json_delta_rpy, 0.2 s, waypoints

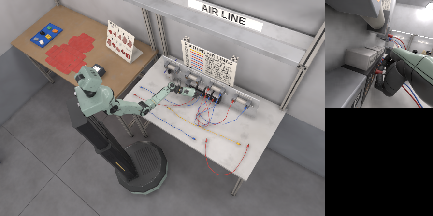R 791 83 44, 60 -15 -78, 42 -78 47, 0, tips 20 43 127, 24 68 130, 8 54 76, -13 51 68. Base. Camera 253 -1001 1925, 9 51 -86, 90 -41 -15

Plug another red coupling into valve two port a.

{"arm": {"position": {"x": -1.1, "y": 1.9, "z": -1.1}, "rotation": {"roll": -0.2, "pitch": 0.3, "yaw": 0.2}, "thumb": {"thumb_x": 5.8, "thumb_y": 21.0, "thumb_z": -11.1}, "index": {"index_x": 5.2, "index_y": -21.7, "index_z": -13.9}, "middle": {"middle_x": 0.0, "middle_y": 0.1, "middle_z": 0.0}, "ring": {"ring_x": 0.0, "ring_y": 0.0, "ring_z": -0.1}}, "base": {"forward": -0.2, "left": 0.0, "turn_left": 0.0}}
